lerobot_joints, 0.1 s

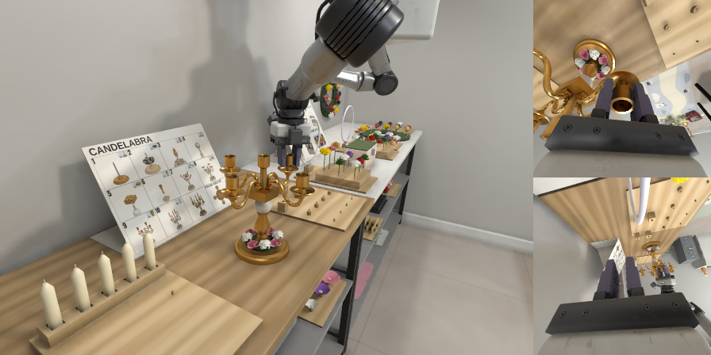R joints -38 23 12 140 52 -79 -49, 222 -255 300, 28 49 -82, -86 50 0, 15. L joints 47 57 -100 124 42 -70 -174, 284 246 221, 1 1 -100, -96 -29 -1, 29. Torso joints 634. Base. Camera 333 1071 473, 1 -94 -34, -100 -2 2
{"right_j1.pos": -38.4, "right_j2.pos": 23.0, "right_j3.pos": 11.7, "right_j4.pos": 140.0, "right_j5.pos": 52.0, "right_j6.pos": -78.5, "right_j7.pos": -49.2, "right_grip.pos": 16, "left_j1.pos": 47.0, "left_j2.pos": 56.8, "left_j3.pos": -99.5, "left_j4.pos": 124.3, "left_j5.pos": 41.5, "left_j6.pos": -69.9, "left_j7.pos": -173.7, "left_grip.pos": 31, "t1.pos": 634.1, "forward.pos": 0.0, "left.pos": 0.0, "turn_left.pos": 0.0}

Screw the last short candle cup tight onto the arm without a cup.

{"right_j1.pos": -38.4, "right_j2.pos": 23.0, "right_j3.pos": 11.7, "right_j4.pos": 140.0, "right_j5.pos": 52.0, "right_j6.pos": -78.6, "right_j7.pos": -49.2, "right_grip.pos": 16, "left_j1.pos": 47.0, "left_j2.pos": 56.7, "left_j3.pos": -99.5, "left_j4.pos": 124.3, "left_j5.pos": 41.4, "left_j6.pos": -70.1, "left_j7.pos": -173.6, "left_grip.pos": 48, "t1.pos": 634.1, "forward.pos": 0.0, "left.pos": 0.1, "turn_left.pos": 0.0}
